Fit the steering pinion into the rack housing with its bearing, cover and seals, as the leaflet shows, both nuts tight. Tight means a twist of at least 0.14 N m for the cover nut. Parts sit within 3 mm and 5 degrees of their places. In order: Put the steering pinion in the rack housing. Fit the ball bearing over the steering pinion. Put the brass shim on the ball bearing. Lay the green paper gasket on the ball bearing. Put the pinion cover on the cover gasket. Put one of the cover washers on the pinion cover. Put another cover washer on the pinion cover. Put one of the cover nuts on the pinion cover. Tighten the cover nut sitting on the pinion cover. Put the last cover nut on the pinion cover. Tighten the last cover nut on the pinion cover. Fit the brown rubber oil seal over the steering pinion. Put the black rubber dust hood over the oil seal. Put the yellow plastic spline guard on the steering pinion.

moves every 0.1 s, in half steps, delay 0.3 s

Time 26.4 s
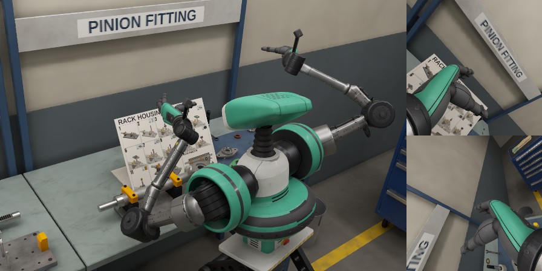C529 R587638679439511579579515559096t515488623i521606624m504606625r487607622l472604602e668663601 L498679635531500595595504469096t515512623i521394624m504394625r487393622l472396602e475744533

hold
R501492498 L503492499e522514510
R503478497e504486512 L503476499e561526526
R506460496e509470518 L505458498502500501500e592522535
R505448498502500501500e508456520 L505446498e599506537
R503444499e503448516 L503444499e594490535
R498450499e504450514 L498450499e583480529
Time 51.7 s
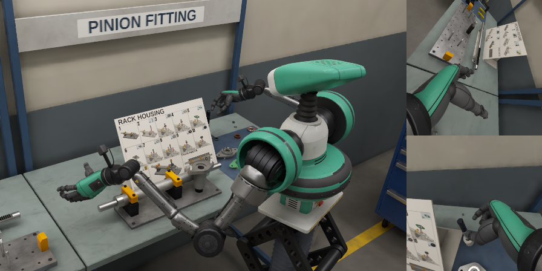C529 R538727715443575466448500585019t515524624i515571625m506544575r490540566l479539559e657713685 L417723564436530571557456569096t515512623i521394624m504394625r487393622l472396602e531742521

R484510491
R470520480
R463520475
R470512480
R481504489
hold
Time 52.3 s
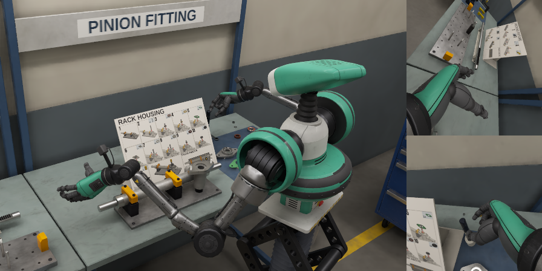C529 R535728713443575465448500585019t515524624i515571625m506544575r490540566l479539559e655715684 L417723564436530571557456570096t515512623i521394624m504394625r487393622l472396602e531742521

R500498500
hold
hold
hold
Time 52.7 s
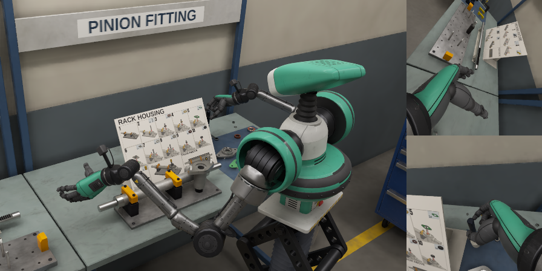C529 R531730710443575465448500585019t515524624i515571625m506544575r490540566l479539559e651718684 L417723564436530571557456570096t515512623i521394624m504394625r487393622l472396602e531742521

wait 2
Rt500503500i500496500
hold
Rt500503500i500496500
Rt500503500i500496500
Ri500496500
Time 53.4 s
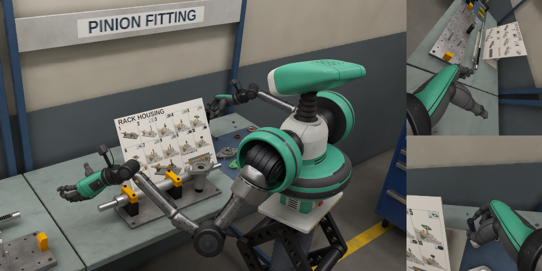C529 R531730710443575466448500585017t515525624i515569626m506544575r490540566l479539559e651718684 L417723564436530571557456569096t515512623i521394624m504394625r487393622l472396602e531742521

Rt500503500i500496500
Ri500495500
Rt500503500i500495500
Rt499503500i500495500
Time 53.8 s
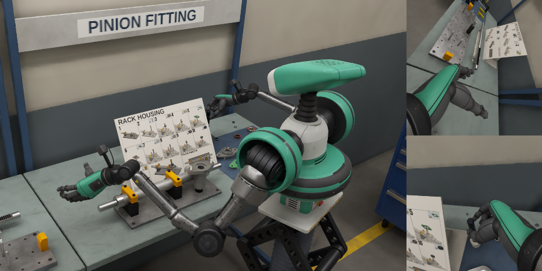C529 R531730710443575466448500585011t515528624i515565626m506544575r490540566l479539559e651718684 L417723564436530571557456569096t515512623i521394624m504394625r487393622l472396602e531742521

Rt500503500i501495500
Rt500503499i501495498m500500499
Rt502513496i503485494m500500497r500501498l500501498
Rt503523491i504477489r500500497l500500497
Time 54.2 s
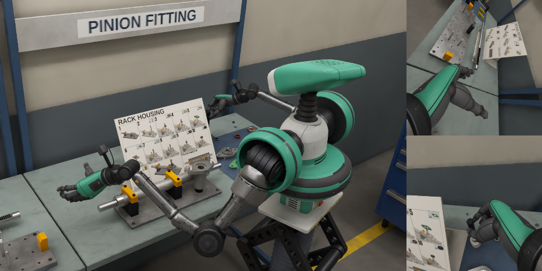C529 R531730710443575466448500586007t515530624i515561626m506544575r490540566l479539559e651718684 L417723564436530571557456569096t515512623i521394624m504394625r487393622l472396602e531742521

Rt503526490i504475489m500500497l501500497
Rm500500497r500500497l501501498
Rm500500497r500500497l501501498
Rm500500497l500500498
Rm500500497r500500497l500500498
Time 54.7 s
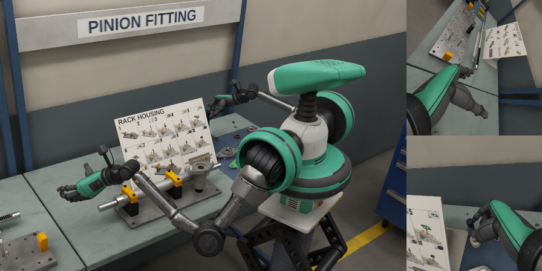C529 R531730710443575466448500586004t515532624i517558625m506544571r490540563l479539556e651718684 L417723564436530571557456570096t515512623i521394624m504394625r487393622l472396602e531742521

hold
Rt503525490m500500497r500501497l500501498
hold
Rt504524490m500500497r500501498l500501498
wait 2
Rt502513496i501487495
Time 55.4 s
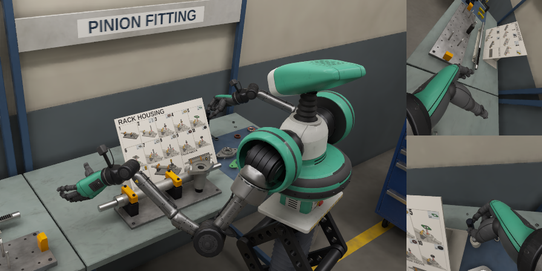C529 R531730710443575466448500586004t515532624i517558625m506544565r490541558l479541552e651718684 L417723564436530571557456570096t515512623i521394624m504394625r487393622l472396602e531742521

Rt499500500i500499500m500500501l500500501
Rt500499500i500501500
Rt500499500i500501500
Rt500499500i500502500
Rt500498500i500502500
Rt500494500i499508499m500499503r500499504l501499502
Rt501495500i499506499m500499505l501499504
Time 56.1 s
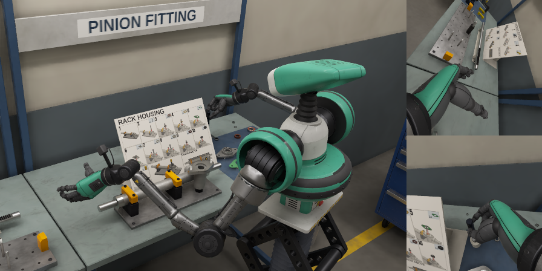C529 R531730710443575466448500585007t515530624i517560626m506544565r490541557l478541552e651718684 L417723564436530571557456569096t515512623i521394624m504394625r487393622l472396602e531742521

Rt500498501m500500504l500500503
Ri499501500m500500502r500501504l500500503
Rm500500502r500500504
Rt500501500m500500502r500500504
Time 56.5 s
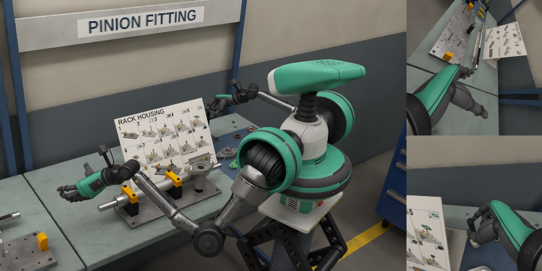C529 R531730710443575466448500585015t515525624i516567625m506543568r490540561l479540555e651718684 L417723564436530571557456569096t515512623i521394624m504394625r487393622l472396602e531742521

R501498498m500500502l500500502
R499498497m500500502
Rm500500502
Rm500500502r500500501l500499501
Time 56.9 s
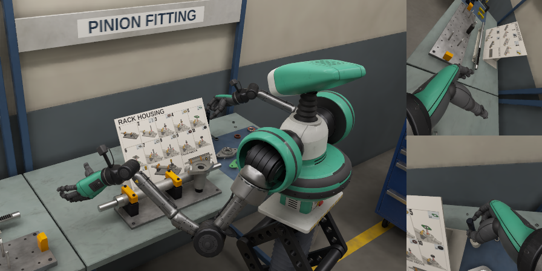C529 R531730710443575466448500585014t515526625i515567625m506543571r490540565l478540557e651718684 L417723564436530571557456569096t515512623i521394624m504394625r487393622l472396602e531742521

Rm500500502
Rm500501502
hold
Rl501500500
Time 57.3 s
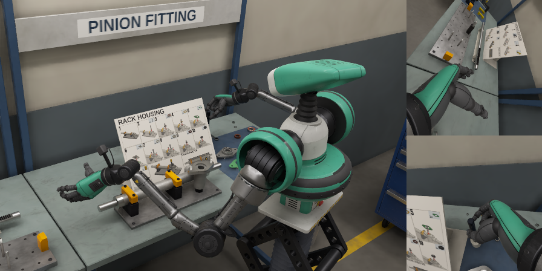C529 R531730710443575466448500586014t515526625i515567625m506543572r490540566l478540559e651718684 L417723564436530571557456569096t515512623i521394624m504394625r487393622l472396602e531742521

hold
hold
hold
R498500499
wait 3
Rt500505500i500496500
hold
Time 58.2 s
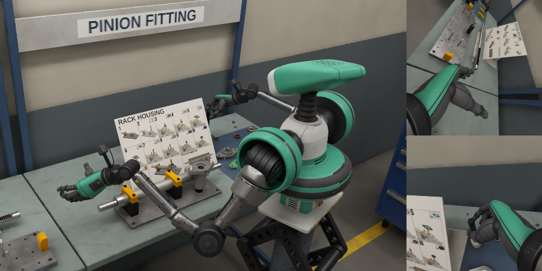C529 R530730710443575466448500585014t515526625i516567625m506544574r490540566l479539559e650718684 L417723564436530571557456569096t515512623i521394624m504394625r487393622l472396602e531742521

Rt500505500i500496500
Rt500505500i500496500
Rt500505500i500496500
Rt500503500i500495500
Rt500505498i500495498r500500499
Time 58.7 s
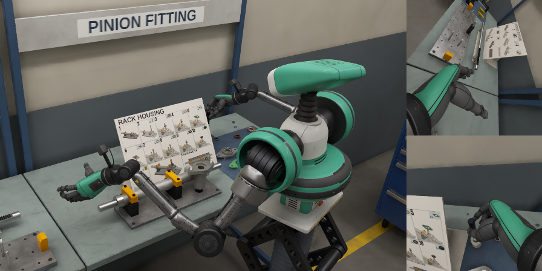C529 R530730710443575466448500585007t515531625i516563625m506544574r490540566l479539559e650718684 L417723564436530571557456569096t515512623i521394624m504394625r487393622l472396602e531742521

Rt501513495i502488495m500500497r500500497l500500498
Rt502521492i503481492
Rt502521492i503481493m500500497r500500497l500500497
Rm500500497r500500497
Rm500500497l501501498
Rm500500497r500500497l501501498
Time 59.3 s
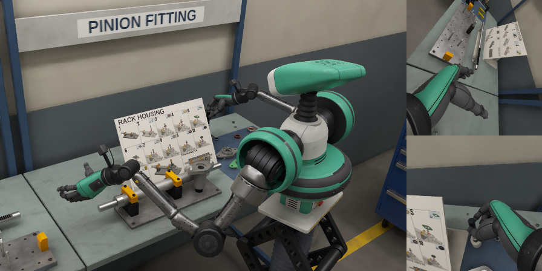C529 R530730710443575466448500586004t515534624i516561625m506544573r490540565l479539558e650718684 L417723564436530571557456570096t515512623i521394624m504394625r487393622l472396602e531742521

Rm500500497r500500497l500501498
hold
R500496500m500500497r499500497l500500498
R500488500
R500480500m500500497r500501498l500501498
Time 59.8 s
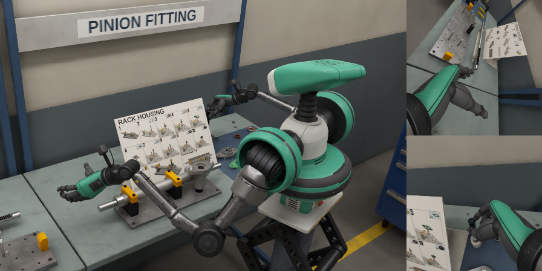C529 R530730710443575466448500586003t515534624i515561625m507544569r491540561l479540555e650718684 L417723564436530571557456569096t515512623i521394624m504394625r487393622l472396602e531742521

R502472501
R503472499
R503476499i504480492m500501498r499501499l500500499
hold
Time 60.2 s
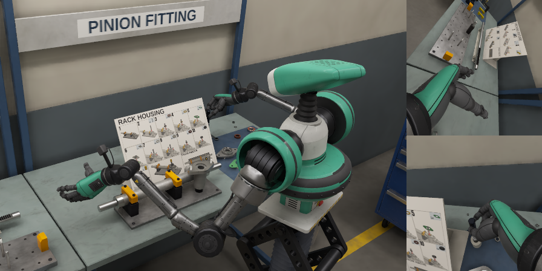C529 R530729710443575465448500586003t514535624i515561625m507544565r490540557l479541552e650718684 L417723564436530571557456570096t515512623i521394624m504394625r487393622l472396602e531742521

hold
Rt504518493r500502499
hold
hold
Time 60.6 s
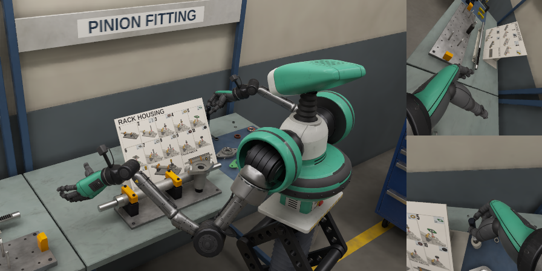C529 R531725710443575466448500586003t514535624i517561625m507545563r490542556l478541551e650716685 L417723564436530571557456570096t515512623i521394624m504394625r487393622l472396602e531742521

hold
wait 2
R500488500
R500476500
R501458498t505518494
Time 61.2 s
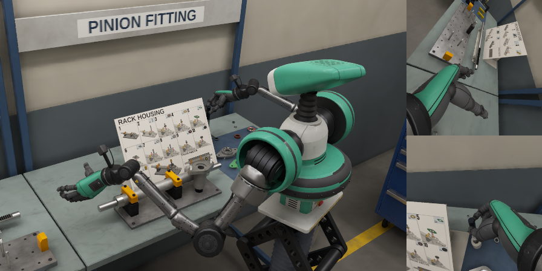C529 R531725710443575465448500586003t515535623i517561625m507545562r490543555l478541551e650716685 L417723564436530571557456570096t515512623i521394624m504394625r487393622l472396602e531742521

R503448499
R503440499
R502438501
R501432498
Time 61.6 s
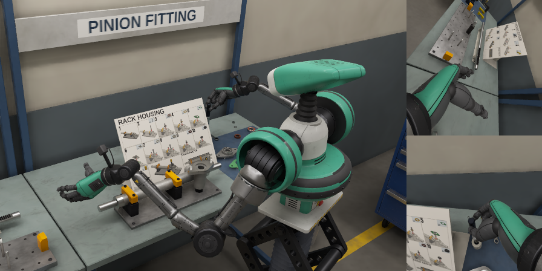C529 R530720710443575465448500585003t515535624i517561625m507545562r490543555l478541551e649716686 L417723564436530571557456570096t515512623i521394624m504394625r487393622l472396602e531742521

R503426497
R515416487500498500500
R527410475500496500500
R544414452500492500500
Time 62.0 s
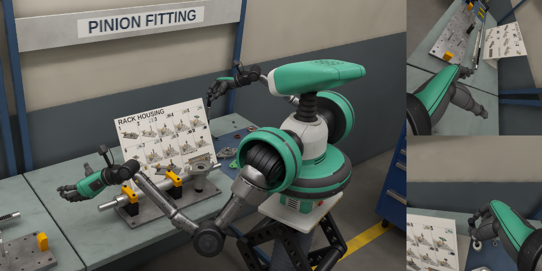C529 R531707710443575466448500586003t515535624i517561625m507545562r490543555l478541551e646712688 L417723564436530571557456570096t515512623i521394624m504394625r487393622l472396602e531742521

R553428432500488500500e532470508
R545452410500486500500t505519493
R525472395500486500500
R505490391498486499500
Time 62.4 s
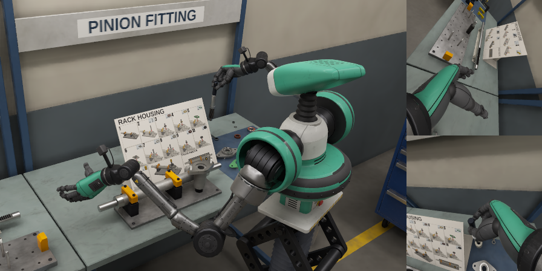C529 R535692705444575464446500584003t515535624i518561625m507545562r490543555l478541551e645707691 L416723564436530571557456570096t515512623i521394624m504394625r487393622l472396602e531742521

R494496392498486499500
R488502396498486499500
R487504398500488500500
R484506399499488502500
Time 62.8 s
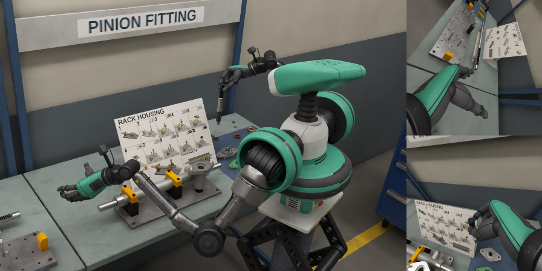C529 R541686683448575459438500579004t516535624i518561625m507545562r490543555l478541551e648704691 L417723564436530571557456570096t515512623i521394624m504394625r487393622l472396602e531742521

R484508399499490502500
R482508400500490500500
R480508399500490500500
R480508399500488500500
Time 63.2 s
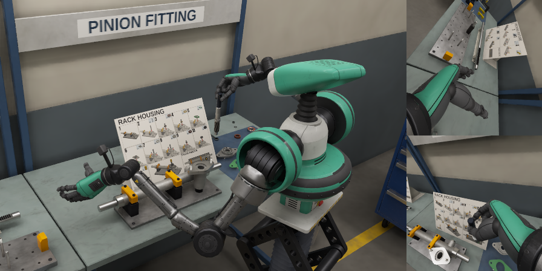C529 R537687662451574455432500573004t516535624i518561625m507545562r490543555l478541551e640706692 L417723564436530571557456570096t515512623i521394624m504394625r487393622l472396602e531742521

R481508401498490499500
R478510407500492500500
R472510415499494502500t505519493
R468512431499496502500
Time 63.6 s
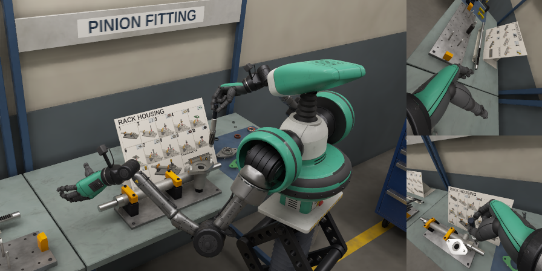C529 R533690641455575451427500568004t516535624i518561625m507545562r490543555l478541551e626708690 L416723564436530571557456570096t515512623i521394624m504394625r487393622l472396602e531742521

R467512446
R473510462
R482504477
R492500490
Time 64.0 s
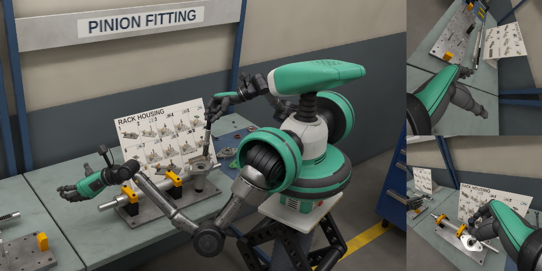C529 R527692625456574450425500566004t517534624i518561625m507545562r490543555l478541551e611709686 L416723564436530571557456570096t515512623i521394624m504394625r487393622l472396602e531742521

hold
hold
hold
hold
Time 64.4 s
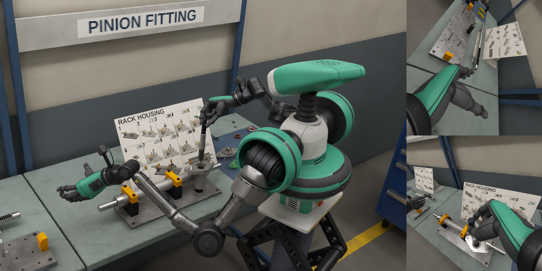C529 R523694621456574450424500566004t517534624i518561625m507545562r490543555l478541551e605710683 L416723564436530571557456570096t515512623i521394624m504394625r487393622l472396602e531742521

hold
hold
R503506497
R504514495
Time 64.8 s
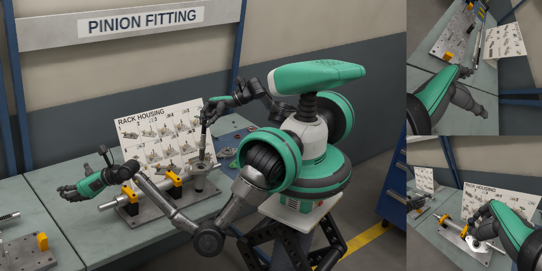C529 R523694621456574449424500566004t517534624i518561625m507545562r490543555l478541551e605710683 L417723564436530571557456569096t515512623i521394624m504394625r487393622l472396602e531742521

R504514495
R503510499
R502512501
R502516501
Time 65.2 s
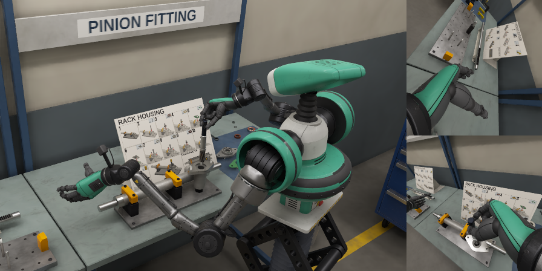C529 R524696620456574449424500566004t517534624i517561625m507545562r490543555l478541551e606711683 L417723564436530571557456569096t515512623i521394624m504394625r487393622l472396602e531742521

R502534501
R500550500
R500560500e537524501
R503554499
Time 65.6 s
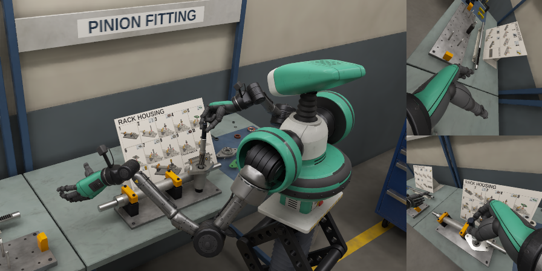C529 R524699620456574450424500566004t517534624i517561625m507545562r490543555l478541551e608712683 L416723564436530571557456569096t515512623i521394624m504394625r487393622l472396602e531742521

R503542499
R503528499
R500518500
R502514501
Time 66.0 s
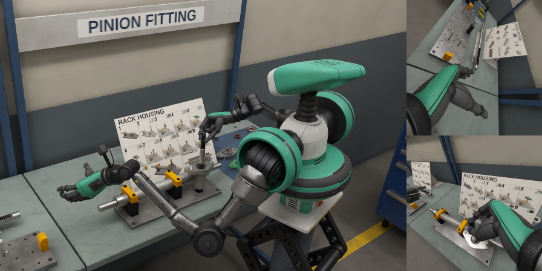C529 R524711620456574449424500565004t517534624i518561625m507545562r490543555l478541551e614717683 L417723564436530571557456569096t515512623i521394624m504394625r487393622l472396602e531742521

hold
R502500501
hold
hold
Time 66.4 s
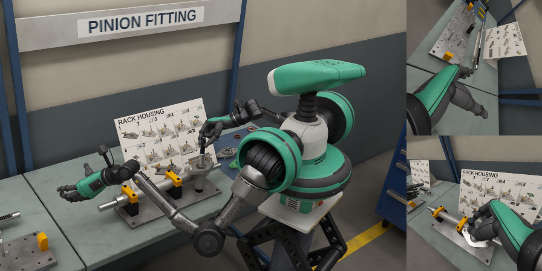C529 R524715620456574449424500566004t517534624i518561625m507545562r490543555l478541551e617719682 L416723564436530571557456569096t515512623i521394624m504394625r487393622l472396602e531742521

R500504500
R500510500
R500516500
R502514501
R503508499
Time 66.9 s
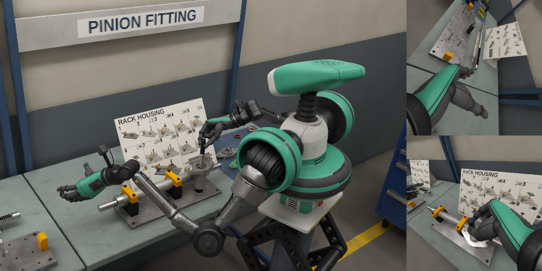C529 R524716620456574450424500565004t517534624i518561625m507545562r490543555l478541551e618720682 L417723564436530571557456569096t515512623i521394624m504394625r487393622l472396602e531742521

hold
hold
hold
R500502500t503515495i501485494
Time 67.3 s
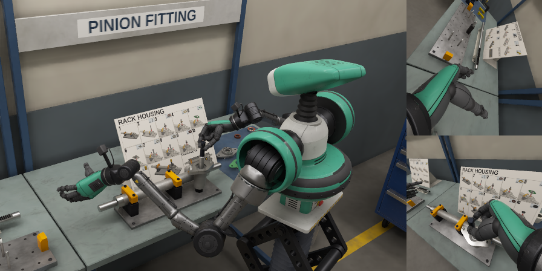C529 R524719620456574450424500565004t517534624i518561625m507545562r490543555l478541551e619721682 L417723564436530571557456569096t515512623i521394624m504394625r487393622l472396602e531742521

Rt501505499i500495499
R500502500t500499500i500501500
Rt500499500i500501500
Rt500498500i500502500
Rt500498500i500502500
Rt499493500i500505500m500499502r500499501l500499501
Ri499505500m500499506r500499502l501498503
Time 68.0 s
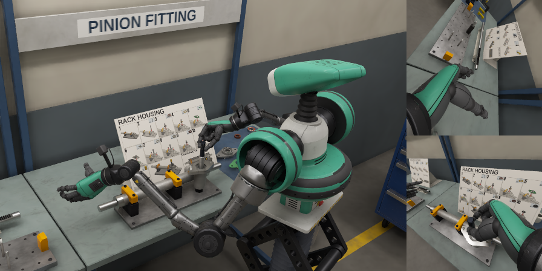C529 R524719620456574449424500565006t518533624i517563625m507545562r490543555l478541551e619721682 L417723564436530571557456569096t515512623i521394624m504394625r487393622l472396602e531742521

Rt498495500i498503500r500498506l501498505
Rm500500506r500499504
Rm499500506r500498506
Rt499500500r500499505l500500502
Rm500499503
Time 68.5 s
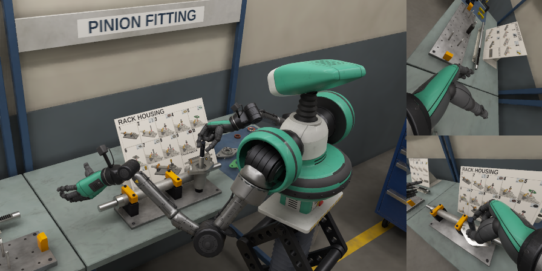C529 R524719620456574449424500566015t517526625i516568625m507544567r490542558l478540553e619721682 L417723564436530571557456569096t515512623i521394624m504394625r487393622l472396602e531742521

Rm500500502l500500502
Rr500500501
Rr500500501l500500502
R508492510503500497500
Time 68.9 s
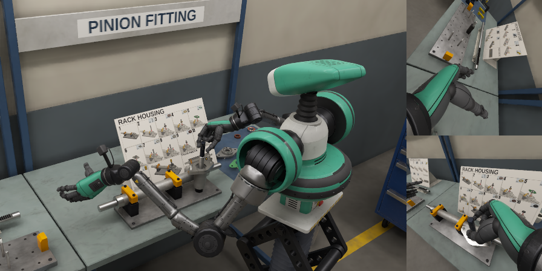C529 R524719620456574449424500565016t515525625i516568625m506544573r490540565l478539557e619721682 L417723564436530571557456569096t515512623i521394624m504394625r487393622l472396602e531742521

R523482526510500492500l501500501
R536472542518500484500
R541470549524500480500e499448530
R534476542522500481500
R519488522
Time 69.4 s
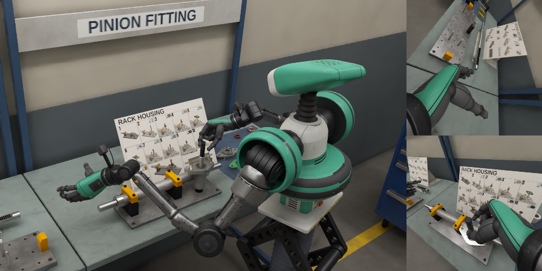C529 R526717622458577452424500566016t515525625i516568625m506544574r490540566l478539559e620719683 L417723564436530571557456569096t515512623i521394624m504394625r487393622l472396602e531742521

R506496507
hold
hold
hold
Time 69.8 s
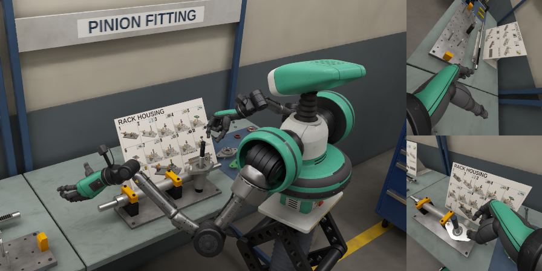C529 R533713630467586462425500566016t515525625i516568625m506544574r490540566l479539559e620711688 L417723564436530571557456569096t515512623i521394624m504394625r487393622l472396602e531742521

hold
hold
R500502500
hold
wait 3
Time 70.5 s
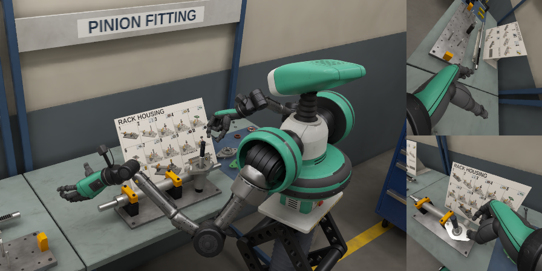C529 R533713630467586462425500566016t515525625i516568625m506544574r490540566l479539559e620711688 L417723564436530571557456569096t515512623i521394624m504394625r487393622l472396602e531742521

Rt500496501i499506501
Rt500485502i499518502
Rt500472501i499530500
Rt500468498i500530497
Rt500476496i501520496
hold
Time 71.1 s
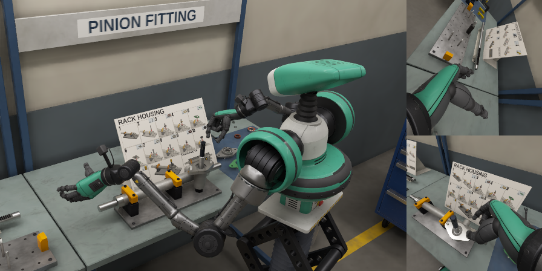C529 R533714631467586462425500566019t515523625i515571626m506544574r490540566l479539559e620711688 L417723564436530571557456569096t515512623i521394624m504394625r487393622l472396602e531742521

hold
hold
hold
hold
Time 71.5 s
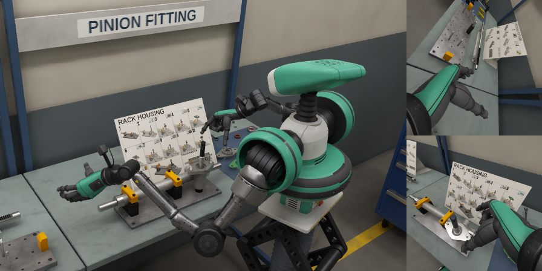C529 R533714631467586462425500566070t515489623i515605624m506544574r490540566l479539559e620711688 L417723564436530571557456569096t515512623i521394624m504394625r487393622l472396602e531742521

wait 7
R512512536500502500500t500508502i500491502
R524526574500504500500t500514502i500485502
R534538601501504498500t500516500i499483496
R537540607501504498500t500512496i500487492
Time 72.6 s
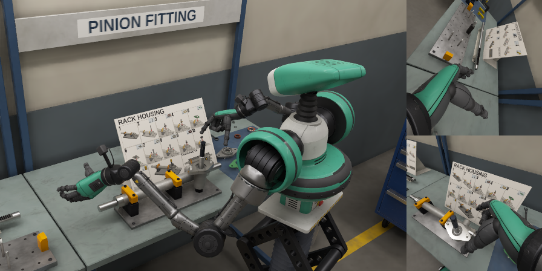C529 R533714631467586462425500566072t515488623i515605624m506544574r490540566l479539559e620711688 L417723564436530571557456569096t515512623i521394624m504394625r487393622l472396602e531742521

R537540609500506500500t500510490i500489485
R536538606502506501500t501511484i500496492e619438499
R536540606502506501500t500507488i500497492
R535540608501506498500t500504492i500498496
